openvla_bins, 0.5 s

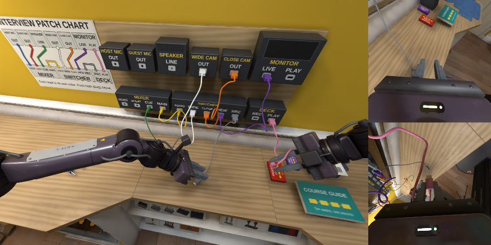R 279 125 476, -61 43 67, 33 90 -27, 19. L 67 180 566, 77 42 47, 19 55 -81, 24. Base. Head -2 44. Camera 658, 0 -72 -70

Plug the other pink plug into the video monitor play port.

159 100 108 156 142 80 0 137 135 149 117 125 118 55 128 128 128 128 128
